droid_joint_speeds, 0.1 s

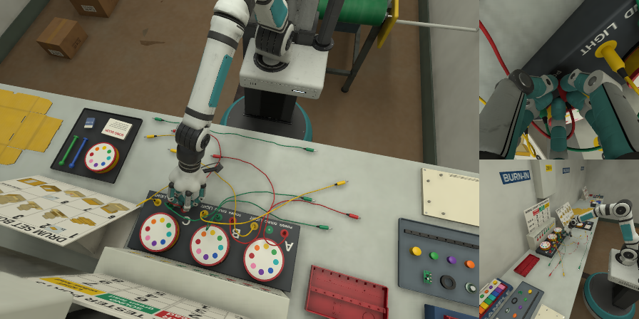R joints 13 22 105 1 21 -2, 684 -135 63, 52 -13 -84, 82 -17 54, 16, tips 0 -16 147, 15 -5 146, 10 13 147, -10 13 147, -15 -5 146. Torso joints 496. Base. Camera 808 116 819, -37 -15 -92, -24 97 -6

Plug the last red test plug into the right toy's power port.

[0.03, 0.05, -0.03, 0.21, 0.07, -0.19, 0.89, 0.000, -0.030, 0.000, 0.040, -0.010, 0.000, 0.020, 0.030, 0.000, -0.020, 0.040, 0.010, -0.030, -0.010, 0.000, 0.000, 0.000, 0.000, 0.00]
